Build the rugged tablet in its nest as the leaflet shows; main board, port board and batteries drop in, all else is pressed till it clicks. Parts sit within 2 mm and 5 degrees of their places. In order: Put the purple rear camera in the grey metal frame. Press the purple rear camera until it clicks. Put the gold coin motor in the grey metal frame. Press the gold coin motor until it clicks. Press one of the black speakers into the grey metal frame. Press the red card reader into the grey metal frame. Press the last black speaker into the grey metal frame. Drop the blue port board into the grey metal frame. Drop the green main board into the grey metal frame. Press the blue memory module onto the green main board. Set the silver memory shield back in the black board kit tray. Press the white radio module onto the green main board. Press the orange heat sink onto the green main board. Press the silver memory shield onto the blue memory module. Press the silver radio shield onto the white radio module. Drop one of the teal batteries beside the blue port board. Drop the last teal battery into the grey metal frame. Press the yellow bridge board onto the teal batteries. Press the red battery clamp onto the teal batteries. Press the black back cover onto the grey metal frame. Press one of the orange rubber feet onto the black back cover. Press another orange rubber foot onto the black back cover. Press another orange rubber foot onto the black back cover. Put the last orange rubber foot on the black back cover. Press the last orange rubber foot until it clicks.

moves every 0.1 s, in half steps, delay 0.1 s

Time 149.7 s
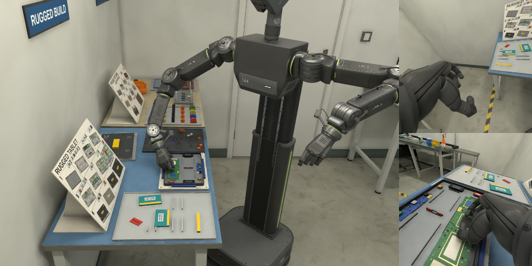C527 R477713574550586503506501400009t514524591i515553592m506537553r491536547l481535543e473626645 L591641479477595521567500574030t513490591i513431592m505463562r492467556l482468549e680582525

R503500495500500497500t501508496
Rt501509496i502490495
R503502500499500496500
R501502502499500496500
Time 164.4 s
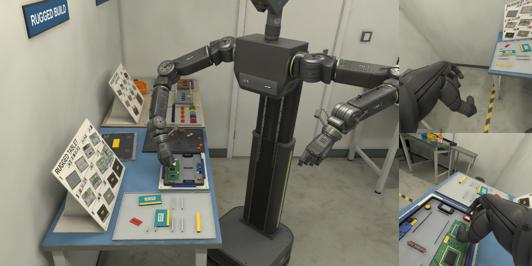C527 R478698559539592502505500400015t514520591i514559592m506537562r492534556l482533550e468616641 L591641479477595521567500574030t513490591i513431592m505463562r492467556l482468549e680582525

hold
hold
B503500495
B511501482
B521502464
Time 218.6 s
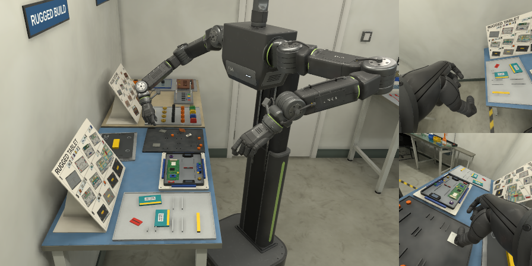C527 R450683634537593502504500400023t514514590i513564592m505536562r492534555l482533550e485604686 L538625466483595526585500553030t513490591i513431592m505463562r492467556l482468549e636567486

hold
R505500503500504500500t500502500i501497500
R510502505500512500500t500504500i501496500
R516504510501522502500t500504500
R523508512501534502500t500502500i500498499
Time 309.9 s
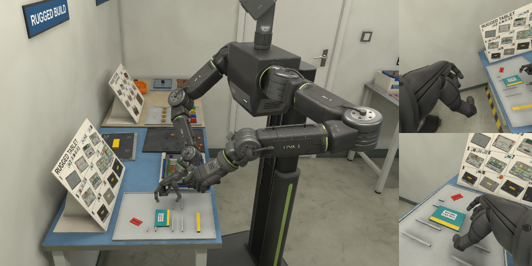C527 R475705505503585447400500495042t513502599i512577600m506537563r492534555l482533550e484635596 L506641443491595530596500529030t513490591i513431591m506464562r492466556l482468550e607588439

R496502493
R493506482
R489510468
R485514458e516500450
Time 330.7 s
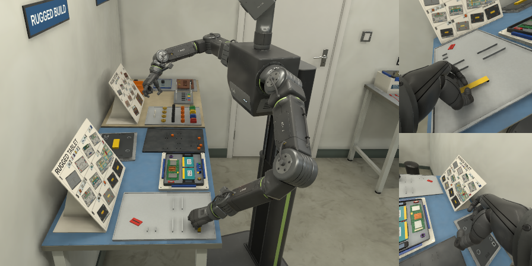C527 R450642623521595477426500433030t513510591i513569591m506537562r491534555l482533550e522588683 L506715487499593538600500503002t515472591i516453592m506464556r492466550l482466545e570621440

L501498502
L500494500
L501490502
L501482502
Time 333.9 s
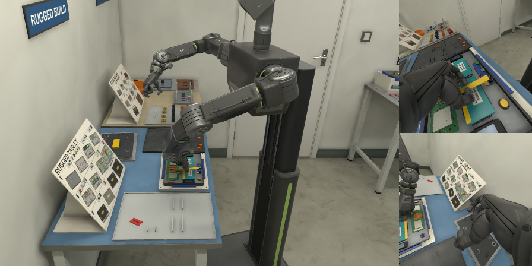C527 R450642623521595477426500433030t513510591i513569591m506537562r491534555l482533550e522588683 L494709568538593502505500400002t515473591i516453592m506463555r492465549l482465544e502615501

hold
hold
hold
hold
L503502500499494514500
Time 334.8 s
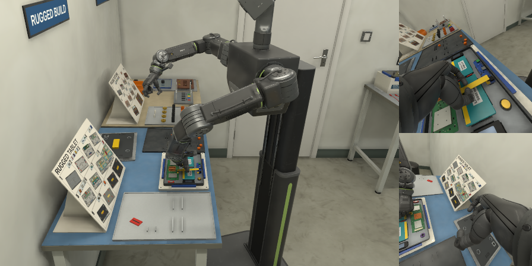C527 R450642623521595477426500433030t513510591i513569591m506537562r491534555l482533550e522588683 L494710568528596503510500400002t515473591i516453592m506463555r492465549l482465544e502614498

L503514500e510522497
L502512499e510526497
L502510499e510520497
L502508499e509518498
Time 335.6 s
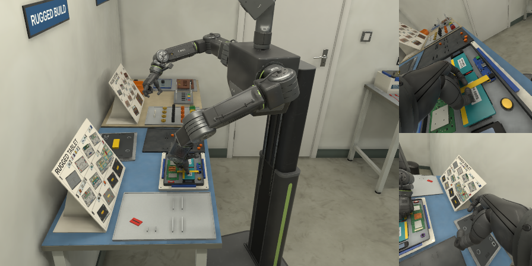C527 R450642623521595477426500433030t513510591i513569591m506537562r491534555l482533550e522588683 L494713568526597503511500401003t516473591i516453592m506463555r492465549l482465544e504618497

hold
hold
Lt500497499i500502499e506512498
L503504497t500499500i500501500
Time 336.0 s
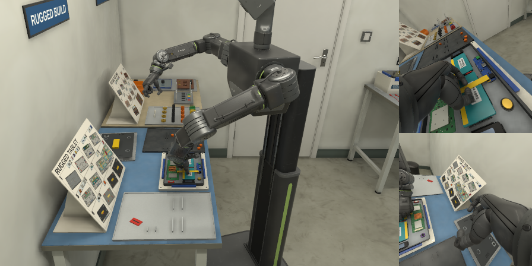C527 R450642623521595477426500433030t513510591i513569591m506537562r491534555l482533550e522588683 L494713568525597503511500401003t516473590i516453592m506463555r492465549l482465544e504619496

L503502497t500501500i500499500
L503500497t500502500i500498500e505510493
L503494497t500503500i500497500e504506492
L503484497t500501501i500499501e501498489
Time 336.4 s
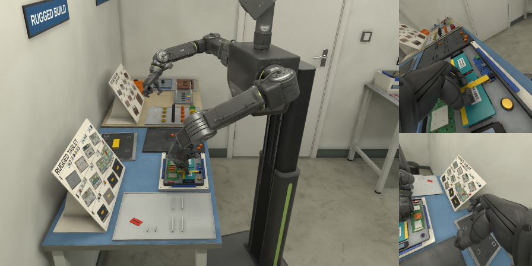C527 R450642623521595477426500433030t513510591i513569591m506537562r491534555l482533550e522588683 L494713568525597503511500401004t516474590i516452591m506463555r492465549l482465544e505620495

L501472492500494500500t499506501i499493501m500500501r500500501l500500501e498484479
L496462483502486499500t498510501i498487500m500501504r500501503e493470470
L486462465502470496500i498487499m500500505r500501504l501502503e492462457
L479468447502456496500t499505500m500500505r500500503l500501503e495458447
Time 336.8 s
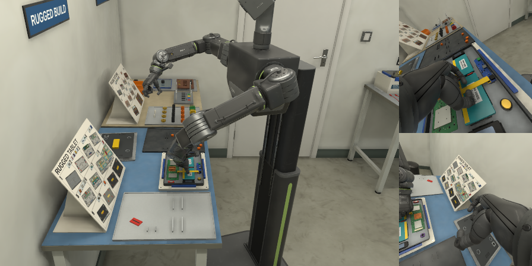C527 R450642623521595477426500433030t513510591i513569591m506537562r491534555l482533550e522588683 L493709567526597504515500401016t515481591i515443592m506463557r492465550l482465545e504616491

L472478432502442493500m500500504r500500503
L468484422504434492500l500500501
L465490415504428492500l500500501
L462492412505424493500r500501502l501501503
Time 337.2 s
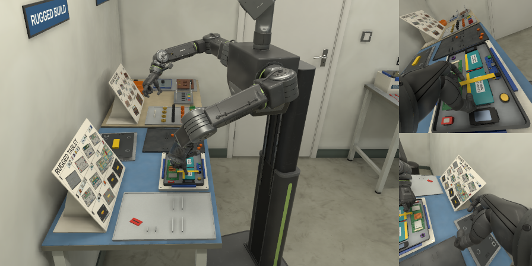C527 R450642623521595477426500433030t513510591i513569591m506537562r491534555l482533550e522588683 L489706557526596513543501410021t514484591i514437591m506463562r492465554l482466547e505610482

L462496412505424493500l500500501
L462498412506424495500l500500501
L462500412506424495500l500500501e534500438
L464500410506422495500e543512433
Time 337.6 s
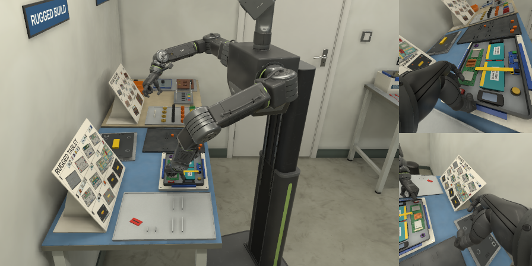C527 R450642623521595477426500433030t513510591i513569591m506537562r491534555l482533550e522588683 L482705545522594526575501434021t514484591i514437591m506463562r492466555l482467549e508607473

L464502410507422496500e553520429
L464504410507422496500e560528431
L463504413509424498500e563536439
L462502412509424498500e564538446
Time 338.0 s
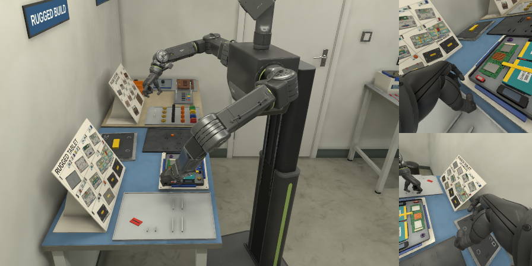C527 R450642623521595477426500433030t513510591i513569591m506537562r491534555l482533550e522588683 L476705532511592537595501469021t514484591i514437591m506463562r492466555l482467550e516610462

L463502413507424499500e559534455
L466502413508422501500e554532465
L466502413508422501500e555538469
L468500412508422504500
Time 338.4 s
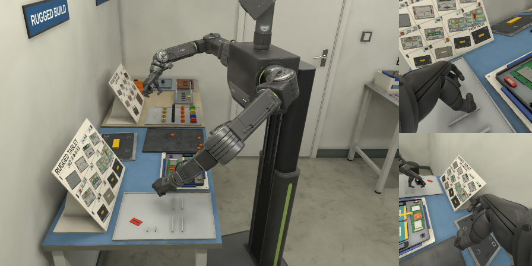C527 R450642623521595477426500433030t513510591i513569591m506537562r491534555l482533550e522588683 L470706519496591542600500509021t514484591i514437591m506463562r492466555l482467550e525615456

L465500412508422504500
L463498413507422505500
L463500416507422505500
L464500417507424505500e512524508
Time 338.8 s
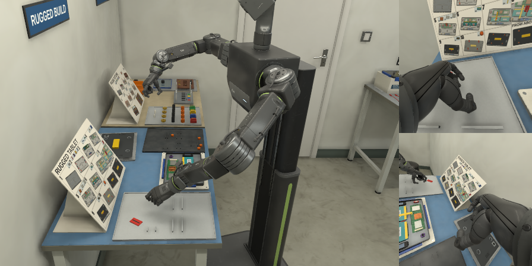C527 R450642623521595477426500433030t513510591i513569591m506537562r491534555l482533550e522588683 L463705505478589541588500548021t514484591i514437591m506463562r492466555l482467550e531621454

L465500425505428506500e503522513
L469502435505436506500e497520518
L475504448504448507500e503526519
L482506460502460506500e507530518
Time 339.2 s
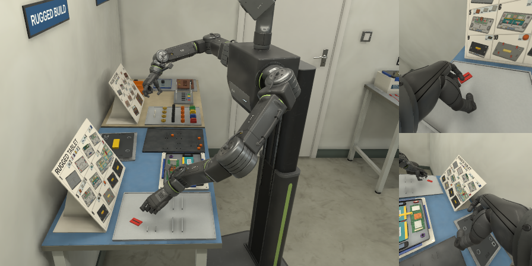C527 R450642623521595477426500433030t513510591i513569591m506537562r491534555l482533550e522588683 L458706494462587532564499577021t514484591i514437591m506463562r492466555l482467550e532624455

L488506473501474504500e509526514
L494508484500484503500
hold
L502504496
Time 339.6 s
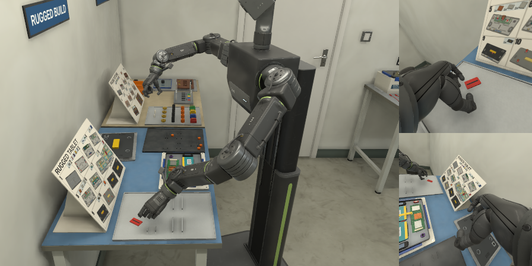C527 R450642623521595477426500433030t513510591i513569591m506537562r491534555l482533550e522588683 L455707489456586527552500585021t514484591i514437591m506463562r492466555l482467550e533627457

hold
hold
hold
L492504496
L476510494
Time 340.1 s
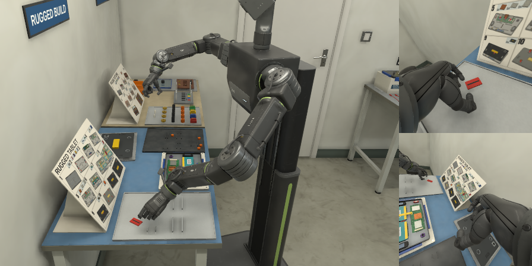C527 R450642623521595477426500433030t513510591i513569591m506537562r491534555l482533550e522588683 L455707489456586526551500586021t514484591i514437591m506463562r492466555l482467550e533627457

L460518489
L450524487
L458532488
L472534492
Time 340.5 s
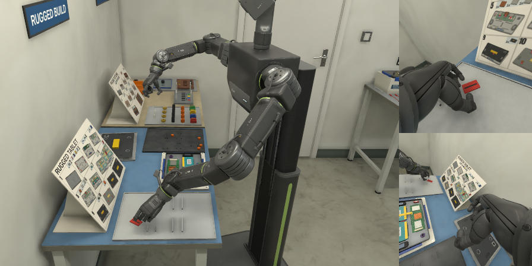C527 R450642623521595477426500433030t513510591i513569591m506537562r491534555l482533550e522588683 L449710488456586526552500586021t514484591i514437591m506463562r492466555l482467550e530629462

L486530496
L496522498
L500514500
hold
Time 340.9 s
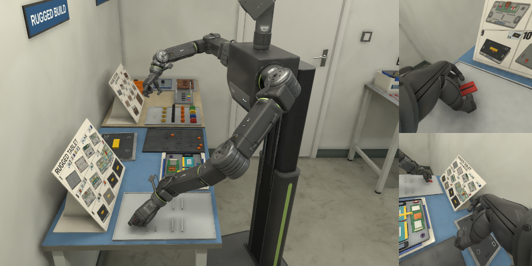C527 R450642623521595477426500433030t513510591i513569591m506537562r491534555l482533550e522588683 L446715487456586526552500586021t514484591i514437591m506463562r492466555l482467550e529632466

L502504499
hold
hold
hold
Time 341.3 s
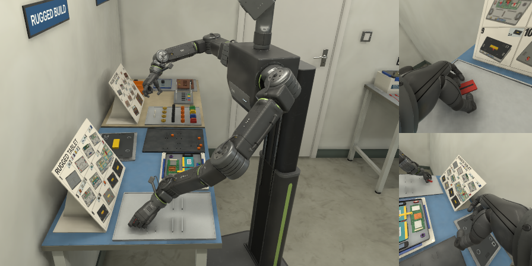C527 R450642623521595477426500433030t513510591i513569591m506537562r491534555l482533550e522588683 L446716487456586526551500586021t514484591i514437591m506463562r492466555l482467550e529632466

L503502497
L502504496t500497499i500503500e494496502
Lt500495499i500505500
Lt500495500
Li500505500
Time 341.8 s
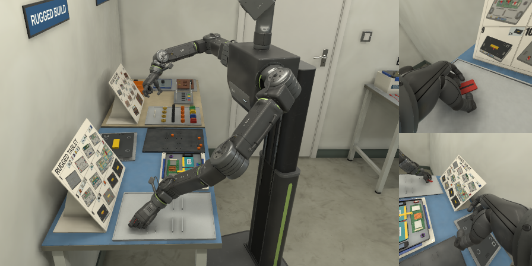C527 R450642623521595477426500433030t513510591i513569591m506537562r491534555l482533550e522588683 L446716487456586526552500586017t514481590i514440591m506463562r492466555l482467550e528632466

Li501505500
Lt500498500
Lt500497500i501505500
Lt500499500i499500500
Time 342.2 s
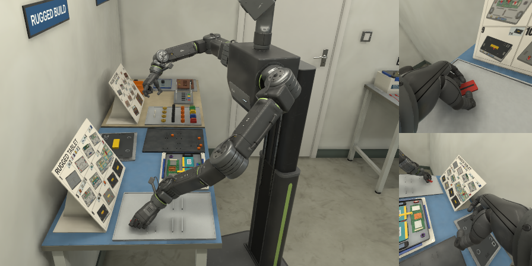C527 R450642623521595477426500433030t513510591i513569591m506537562r491534555l482533550e522588683 L446716487456586526552500586013t515480591i515445591m506463562r492466555l482467550e528632466

Lt499498499i500502499r500500499l500500499
Lt499496498i500504498m500500497r500500497l500500498
Ll501500498
Li501505498l501500498
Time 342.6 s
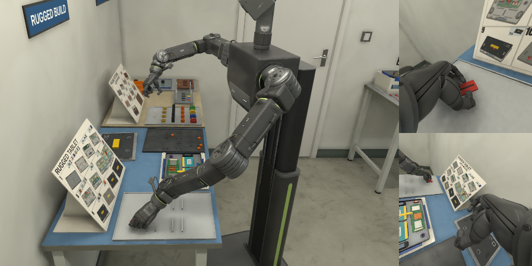C527 R450642623521595477426500433030t513510591i513569591m506537562r491534555l482533550e522588683 L446716487456586526552500586012t515479591i514445591m506463560r492466553l482467548e528632466

L503498497m500500497r500500498l501500498
L503496497r500500498
L503490497
L503482500t499498499i500504499m500500498r500499498l500500498
L504468502500502500500
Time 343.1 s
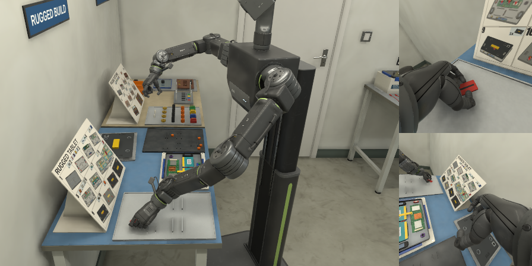C527 R449642623521595477426500433030t513510591i513569591m506537562r491534555l482533550e522588683 L446716487456586526551500586012t514479591i515445592m506463557r492467551l483467547e528631465

L507458505500506500500m499500500l500499499
L514450517500516500500m500500501r499499500
L523448533501528502500
L533458548500542500500e512466461
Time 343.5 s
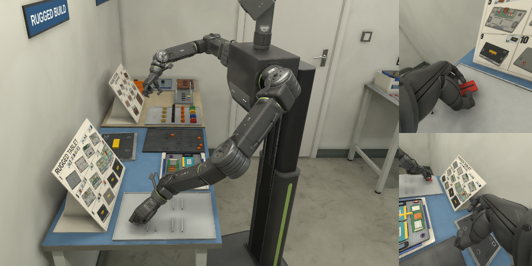C527 R450642623521595477426500433030t513510591i513569591m506537562r491534555l482533550e522588683 L447710488457586528555500584012t514479591i514445592m505463556r492465550l482466545e530628460

L539470561500554500500e511470467
L542484572502562499500t500498499i501505498e508474475
L543492576502566499500t500497499e504482483
L543496576502566499500t500497498i501506497m500500499r500500499e500484487
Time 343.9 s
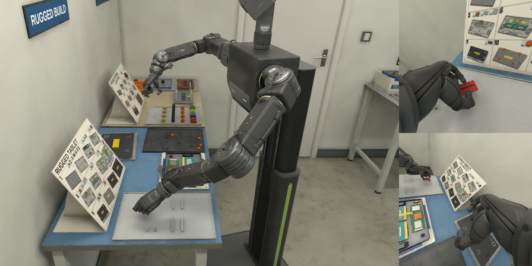C527 R450642623521595477426500433030t513510591i513569591m506537562r491534555l482533550e522588683 L453705498466586538575501566012t514479591i514445592m506463557r491465550l482466545e531624456

L542498577501566502500m500500498l500500499e496486493
L542498577501566502500
L542502577503568500500t500496498i501505498r500499499
L542500577502568499500m500499499
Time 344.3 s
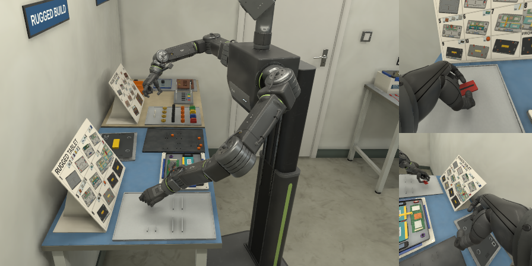C527 R450642623521595477426500433030t513510591i513569591m506537562r491534555l482533550e522588683 L459705510481586547593501537012t514479591i514445592m506463555r491465549l482466545e530622455

L542500577502568499500
L540498579500566500500
L540498579500566500500
L540498581500566500500
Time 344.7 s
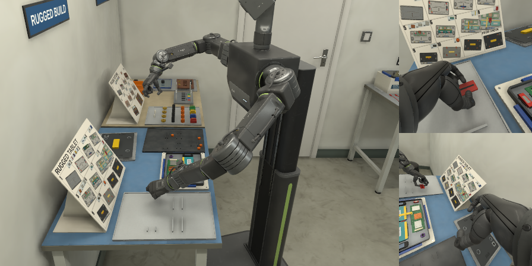C527 R450642623521595477426500433030t513510591i513569591m506537562r491534555l482533550e522588683 L466705522498586551600500503012t514478591i515445592m506462554r491464549l482466544e526620457

L541500580500568500500
L541500583502568499500
L541500583502566499500
L541500583500566500500
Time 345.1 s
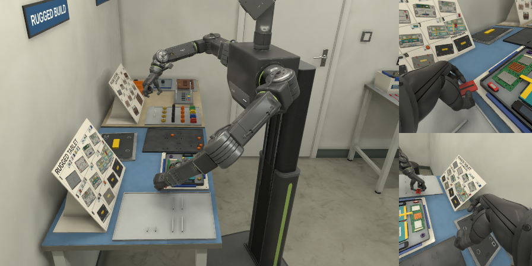C527 R450642623521595477426500433030t513510591i513569591m506537562r491534555l482533550e522588683 L472705535516586549595501468012t514478591i515445592m506462554r491464549l482466544e519618463

L543500582500566500500
L544498580500566500500
L547500581500566500500e456496571
L546498582500566500500t500497498e459500579
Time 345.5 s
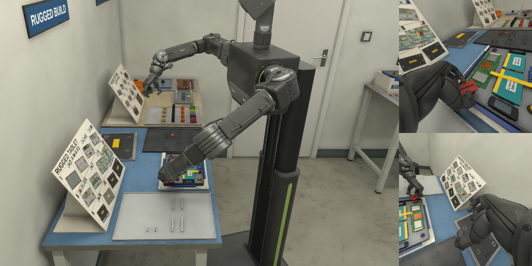C527 R450642623521595477426500433030t513510591i513569591m506537562r491534555l482533550e522588683 L479706547532586541578501438012t514478591i515445592m506462554r491464549l482466544e512617473

L547498583500566500500e463504583
L544498583500566500500m500500501e470510588
L544498583500566500500t500498499i500504499e478520589
L544498583500566500500m500501501r500500501e488528591
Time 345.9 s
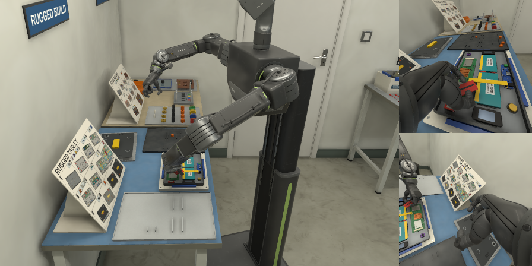C527 R450642623521595477426500433030t513510591i513569591m506537562r491534555l482533550e522588683 L486706560544586527552501414012t515478591i515445592m506462554r491464549l482466544e507618485

L543500582498564501500m500501501l500500501e495536596
L540504576498558501500i501505498e502538595
L534510565498552501500t500497498e511540593
L527514551500540500500t500496498i501507497m500500499r500500499l500500499e514538582
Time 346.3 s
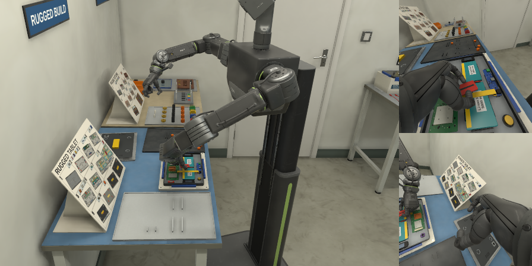C527 R450642623521595477426500433030t513510591i513569591m506537562r491534555l482533550e522588683 L492706572550586511521501402012t515478591i514445592m506463556r491464550l482466545e506623499

L521518534500528500500e517534567
L514516520500516500500m500499499e516526544
L509512508e513520525
Li501506497e507512512
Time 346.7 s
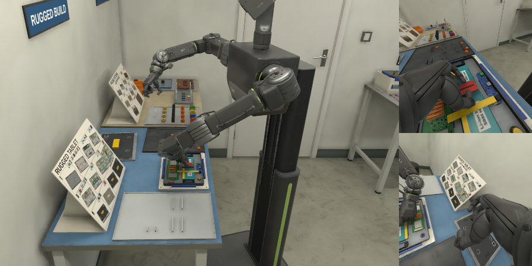C527 R450642623521595477426500433030t513510591i513569591m506537562r491534555l482533550e522588683 L495709577552586503506500400012t515478591i514445592m506463555r492464549l481466544e509628507

L504502499t500498499i501505498m500500501
Lr500500501l501500501
Lm500501502
Lt499497499r500501502
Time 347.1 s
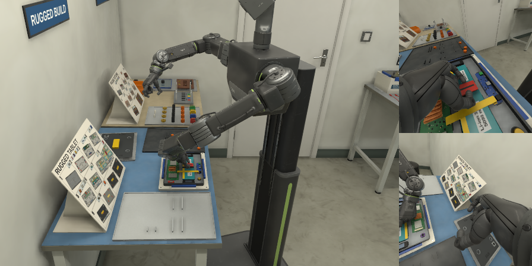C527 R450642623521595477426500433030t513510591i513569591m506537562r491534555l482533550e522588683 L495709577551586503505500400012t515479591i515445592m506463556r492465549l482466545e509629508

hold
hold
hold
hold
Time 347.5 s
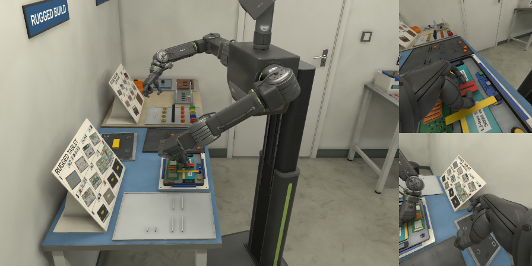C527 R450642623521595477426500433030t513510591i513569591m506537562r491534555l482533550e522588683 L495709577551586503505500400012t514479592i515445592m506463557r492465551l482466545e509629508

hold
L503498497
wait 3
L502504499500504500500
L500510500
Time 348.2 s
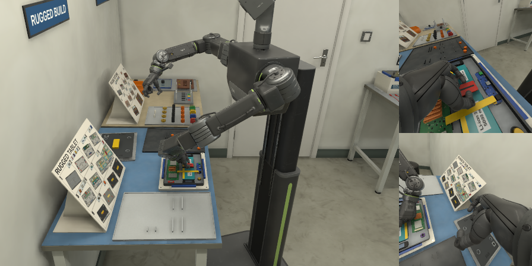C527 R450642623521595477426500433030t513510591i513569591m506537562r491534555l482533550e522588683 L495709577551586503505500400012t514479592i515445592m506463557r492465551l482466545e509629508

L500514500500504500500e514520522
L502514499e515522518
L502512499e516520513
L504508499e512516511
